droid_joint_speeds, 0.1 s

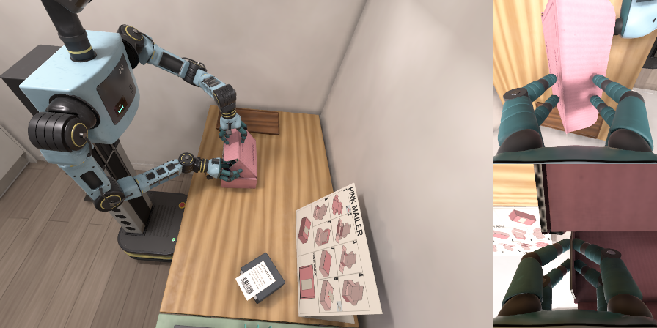R joints -2 7 -43 90 -75 -39 -5, 517 -31 119, 98 7 -21, -7 100 0, 0, tips 19 -11 129, 19 2 129, -19 4 129, -19 -9 131. L joints 50 23 -57 100 45 -103 61, 489 79 206, 19 1 -98, -98 -6 -19, 50, tips 18 33 131, 19 -33 131, -19 -33 131, -19 33 131. Torso joints 812. Base. Camera 536 -631 950, 1 61 -79, 100 6 6

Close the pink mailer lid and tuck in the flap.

[-0.04, 0.03, 0.01, 0.08, 0.09, 0.02, -0.10, 1.00, -0.001, -0.045, 0.025, 0.000, 0.085, 0.065, 0.000, 0.078, 0.064, 0.000, -0.101, 0.089, -0.09, 0.02, -0.05, -0.02, -0.07, 0.11, 0.00, 0.55, 0.000, 0.000, 0.000, 0.000, 0.000, 0.000, 0.000, 0.000, 0.000, 0.000, 0.000, 0.000, 0.000, 0.000, 0.000, 0.00]
